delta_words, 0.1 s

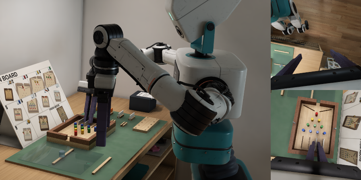R -162 682 1868, -10 97 -24, -93 0 37, 11. L -57 444 1134, 0 100 0, -2 0 -100, 128. Base. Camera 733, 2 27 96, 100 -7 0

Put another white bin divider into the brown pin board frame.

R down 1 open 5 L right 0 B500500500
